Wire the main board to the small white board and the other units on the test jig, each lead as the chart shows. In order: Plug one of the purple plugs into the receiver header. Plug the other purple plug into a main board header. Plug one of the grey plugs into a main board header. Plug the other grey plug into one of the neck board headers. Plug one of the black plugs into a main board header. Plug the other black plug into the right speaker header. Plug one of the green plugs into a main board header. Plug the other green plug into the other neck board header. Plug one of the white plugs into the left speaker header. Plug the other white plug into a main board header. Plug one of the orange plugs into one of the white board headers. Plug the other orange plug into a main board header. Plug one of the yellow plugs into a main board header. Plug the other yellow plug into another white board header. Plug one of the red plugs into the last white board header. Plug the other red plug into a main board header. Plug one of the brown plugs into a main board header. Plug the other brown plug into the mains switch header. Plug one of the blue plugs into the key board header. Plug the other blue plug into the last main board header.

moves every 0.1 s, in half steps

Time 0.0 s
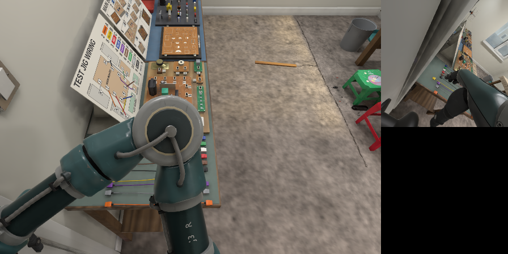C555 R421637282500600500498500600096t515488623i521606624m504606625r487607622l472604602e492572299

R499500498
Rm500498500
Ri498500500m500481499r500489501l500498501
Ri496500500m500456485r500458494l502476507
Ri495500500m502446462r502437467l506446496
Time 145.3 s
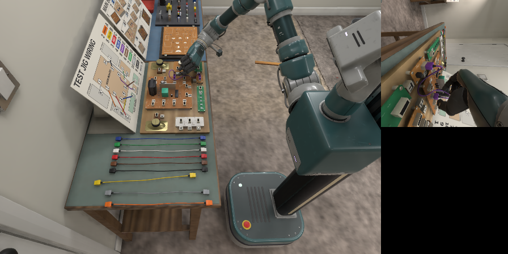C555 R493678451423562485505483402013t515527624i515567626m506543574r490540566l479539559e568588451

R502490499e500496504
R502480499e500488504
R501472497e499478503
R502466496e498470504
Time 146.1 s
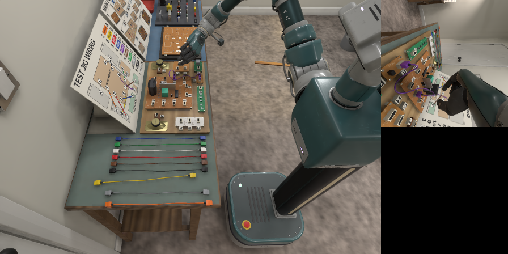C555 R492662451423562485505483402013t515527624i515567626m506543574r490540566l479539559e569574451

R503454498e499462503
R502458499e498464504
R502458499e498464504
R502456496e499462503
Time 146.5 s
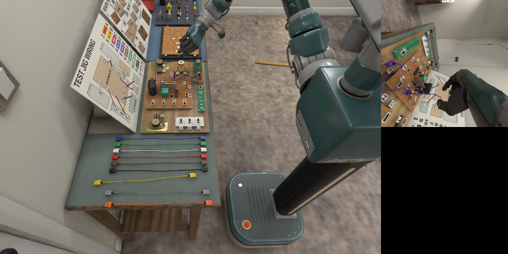C555 R492652451423562485505483402013t515527624i515567626m506543574r490540566l479539559e569565450

R502458496e499464503
R503460498e498466504
R502460499e498466504
R502460499e498466504
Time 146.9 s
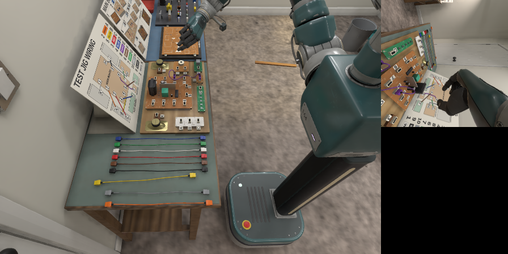C555 R492644451423562485505483402013t515527624i515567626m506543574r490540566l479539559e569556450

R502460496e498466504
R502458496e499464503
R502458499e499464503
R502458499e499464503
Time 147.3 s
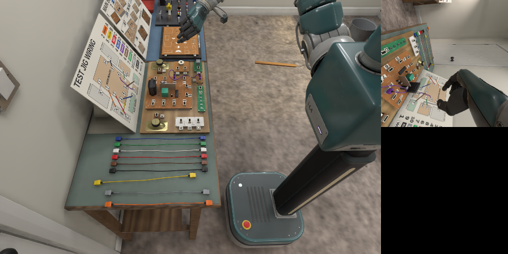C555 R492635451423562486505483402013t515527624i515567626m506543574r490540566l479539559e569547450

R503460498e499466505
R502456496e499462503
R502456496e499462503
R501456497e499464503
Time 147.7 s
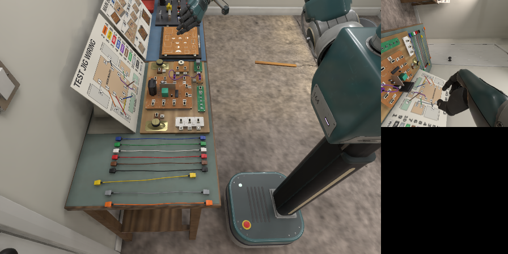C555 R492626451423562485505483402013t515527624i515567626m506543574r490540566l479539559e569538450

R502460499e498466504
R503458498e498464504
R503458498e498464504
R502456496e499464503
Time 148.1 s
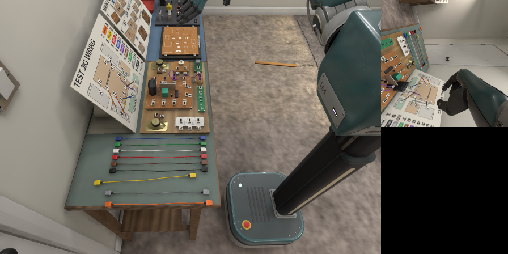C555 R492617451423562485505483402013t515527624i515567626m506543574r490540566l479539559e569529450

R502460496e498466504
R502466499e497470506
R502476499e496478509
R503484498
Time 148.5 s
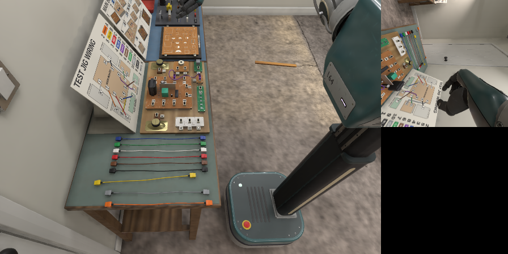C555 R492611451423562485505483402013t515527624i515567626m506543574r490540566l479539559e568521451

R502492496
hold
hold
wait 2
R502498499
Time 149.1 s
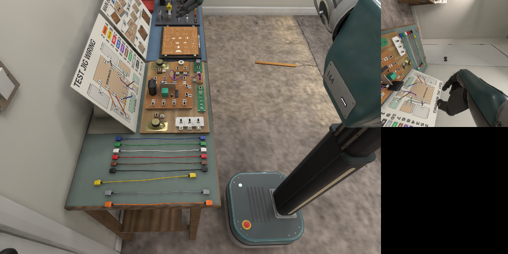C555 R492610451423562485505483402013t515527624i515567626m506543574r490540566l479539559e569521451

R499498503499504503500
R497500506500508504500
R494504513501514506500e518514520
R489506520501518509500
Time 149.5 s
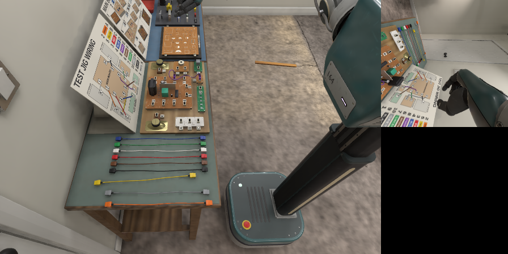C555 R491611454420559492498483401013t515527624i515567626m506543574r490540566l479539559e571522453

R487510526500524512500e532530532
R484514528499528510500e542538536
R482518529496532509500e543546538
R482524529496534509500e543552538
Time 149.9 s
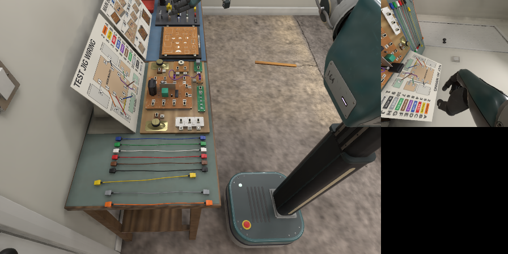C555 R486615462415553509478480405013t515527624i515567626m506543574r490540566l479539559e579529460

R482532524494536506500e543562538
R479540516489538502500e543572538
R478548506486536496500e539584535
R477554488483532491500e531592530
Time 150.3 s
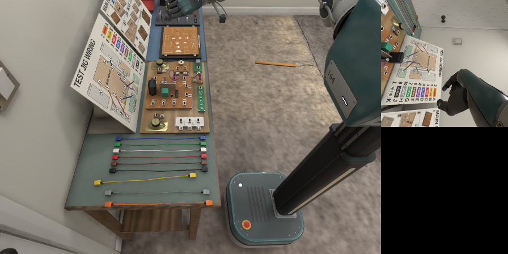C555 R481625466421555526453473416013t515527624i515567626m506543574r490540566l479539559e588544468

R475558464481526488500e523600524
R472560435478520482500
R468556408474512478500
R467548378472500475500
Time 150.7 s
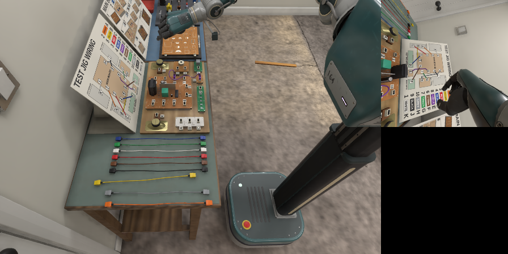C555 R474638450433571524439467428013t515527624i515567626m506543574r490540566l479539559e590567471

R471536350471490473500e471610494
R477518324468480472500
R484500301468470472500e438592473
R500490292467462471500
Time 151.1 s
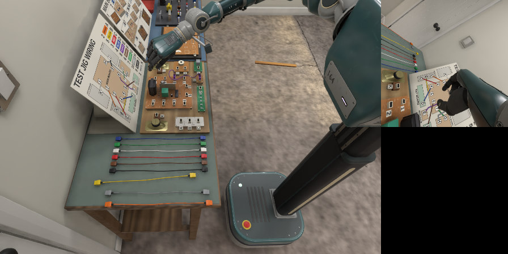C555 R469643411449586495444462426013t515527624i515567626m506543574r490540566l479539559e580590468

R514480296469458470500
R531484306473456465500
R546492323480458458500
R556496341488460456500
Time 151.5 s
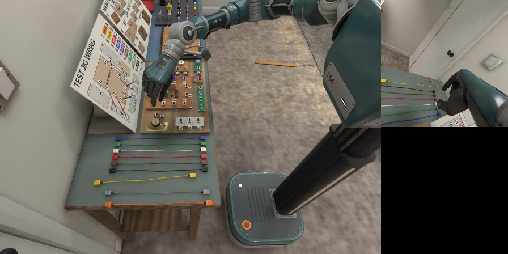C555 R477640369481593467458462417013t515527624i515567626m506543574r490540566l479539559e562606456

R562494356496462456500
R567488371501462458500
R568484389507464464500
R568480405513466470500e436508429
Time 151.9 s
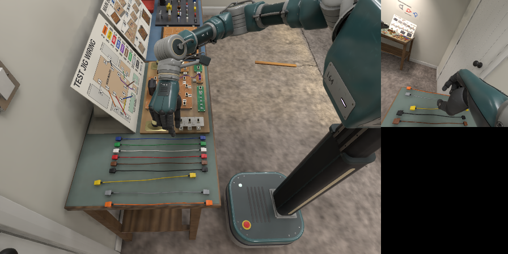C555 R493638342518594470474475407013t515527624i515567626m506543574r490540566l479539559e545610441

R563478422516468475500
R558480436518472478500
R552480449518474483500e455494443
R544482461517478486500
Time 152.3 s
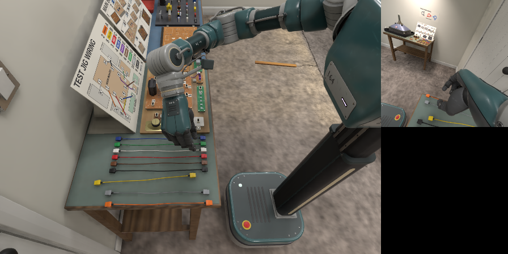C555 R505633330537592488492490401013t515527624i515567626m506543574r490540566l479539559e533610427

R538484469516482491500
R530486476513486495500
R523490484509490495500e484498472
R515494489505494497500
